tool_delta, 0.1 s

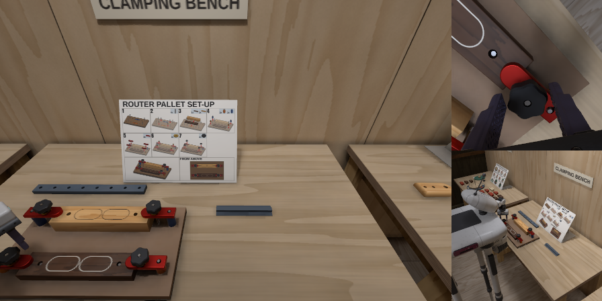R -504 493 259, -1 100 0, -53 0 -85, 50. Base. Head 0 37. Camera 581, 0 60 80, 100 0 0

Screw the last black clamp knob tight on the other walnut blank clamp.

R500500500500500446500 E500500
